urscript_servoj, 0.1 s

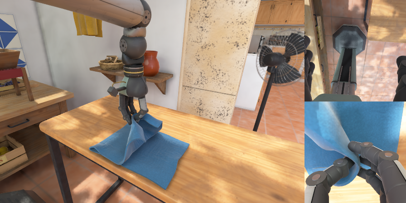R joints 22 74 -27 72 -81 -12 -11, 405 -635 887, -1 0 -100, 4 100 0, 5, tips 0 -9 145, 23 -1 145, 0 14 147, -23 4 145. L joints 151 -8 -122 75 -69 68 -102, 481 -64 1355, 0 0 -100, 0 -100 0, 126, tips 0 76 145, 23 -74 147, 0 -74 147, -23 -74 147. Torso joints 824. Camera 18 -933 1154, 79 47 -39, 52 -86 2
servoj([0.3786, 1.2974, -0.4755, 1.2492, -1.4136, -0.2139, -0.1845]) # right
rq_move(246) # right
set_thumb([0.000, -0.009, 0.145]) # right
set_index([0.023, -0.001, 0.145]) # right
set_middle([0.000, 0.014, 0.147]) # right
set_ring([-0.023, 0.004, 0.145]) # right
servoj([2.6289, -0.1401, -2.1304, 1.3168, -1.2031, 1.1853, -1.7744]) # left
rq_move(0) # left
set_thumb([0.000, 0.076, 0.145]) # left
set_index([0.023, -0.074, 0.147]) # left
set_middle([0.000, -0.074, 0.147]) # left
set_ring([-0.023, -0.074, 0.147]) # left
set_torso([0.824])

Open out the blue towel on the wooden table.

servoj([0.4557, 1.3794, -0.6133, 1.4737, -1.4078, -0.1466, 0.0258]) # right
rq_move(255) # right
set_thumb([0.000, 0.013, 0.133]) # right
set_index([0.023, -0.010, 0.140]) # right
set_middle([0.000, 0.000, 0.142]) # right
set_ring([-0.023, -0.005, 0.141]) # right
servoj([2.6284, -0.1410, -2.1299, 1.3154, -1.2039, 1.1846, -1.7747]) # left
